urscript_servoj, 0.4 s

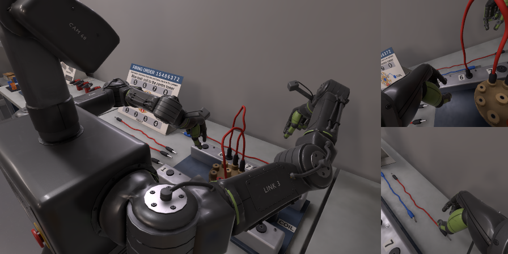R joints 79 20 -43 38 72 -81 -6, 670 -189 166, -25 28 -93, 92 38 -13, 13, tips 15 27 124, 15 66 126, 6 43 74, -10 40 66, -21 39 59. L joints 84 25 -84 125 42 -103 113, 447 25 152, 17 -18 -97, -95 -30 -12, 13, tips 15 -27 124, 15 -67 125, 6 -43 74, -10 -40 66, -22 -39 60. Torso joints 430. Base. Camera -80 -381 602, 65 57 -50, 65 -76 -2
servoj([1.3855, 0.3552, -0.7466, 0.6703, 1.2581, -1.4092, -0.0964]) # right
rq_move(222) # right
set_thumb([0.015, 0.027, 0.124]) # right
set_index([0.015, 0.066, 0.126]) # right
set_middle([0.006, 0.043, 0.074]) # right
set_ring([-0.010, 0.040, 0.066]) # right
set_little([-0.021, 0.039, 0.059]) # right
servoj([1.4598, 0.4340, -1.4684, 2.1764, 0.7245, -1.7954, 1.9641]) # left
rq_move(220) # left
set_thumb([0.015, -0.027, 0.124]) # left
set_index([0.015, -0.067, 0.125]) # left
set_middle([0.006, -0.043, 0.074]) # left
set_ring([-0.010, -0.040, 0.066]) # left
set_little([-0.022, -0.039, 0.060]) # left
set_torso([0.430])
set_base([0.000, 0.000, 0.0000])

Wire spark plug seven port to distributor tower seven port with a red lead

servoj([1.3963, 0.3419, -0.8932, 0.7448, 1.0346, -1.3237, 0.0130]) # right
rq_move(223) # right
set_thumb([0.015, 0.027, 0.125]) # right
set_index([0.016, 0.066, 0.126]) # right
set_little([-0.022, 0.039, 0.058]) # right
servoj([1.5226, 0.5158, -1.5396, 1.9961, 0.7743, -1.6963, 1.6139]) # left
rq_move(221) # left
set_middle([0.006, -0.044, 0.074]) # left
set_little([-0.021, -0.039, 0.060]) # left
set_torso([0.433])
set_base([0.000, 0.000, 0.0002])
